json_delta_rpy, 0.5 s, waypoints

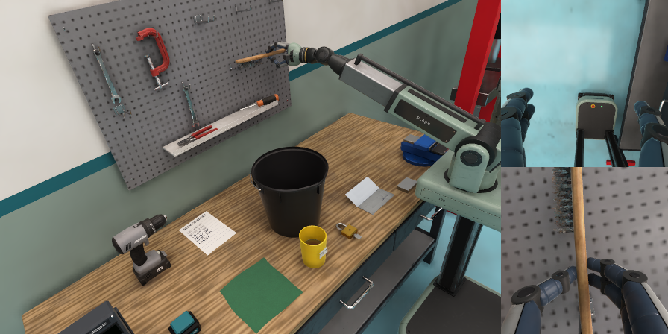R 163 -964 558, 27 -96 2, -11 -1 99, 8, tips 0 -16 145, 12 9 146, -12 10 146. L 683 169 236, 0 0 -100, 0 -100 0, 126, tips 0 75 145, 12 -74 147, -12 -74 147. Camera 1074 60 917, -47 -68 -56, -75 64 -15

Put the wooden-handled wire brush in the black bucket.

{"right": {"position": {"x": 0.8, "y": -0.7, "z": 21.7}, "grip": 0.00, "thumb": {"thumb_x": 0.0, "thumb_y": 22.3, "thumb_z": -10.6}, "index": {"index_x": 0.0, "index_y": -16.6, "index_z": -8.1}, "middle": {"middle_x": 0.0, "middle_y": -17.2, "middle_z": -8.3}}, "left": {"position": {"x": 0.0, "y": 0.3, "z": 0.0}}}
